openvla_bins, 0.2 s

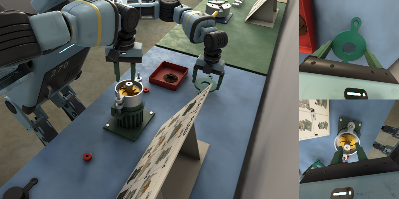R -81 -74 838, -3 77 64, -100 -4 1, 39. L 251 -73 1111, -4 76 65, 89 32 -33, 99. Base. Camera 707, 3 -76 -65

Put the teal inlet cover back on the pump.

105 141 106 128 124 125 90 113 112 102 128 128 128 208 128 128 128
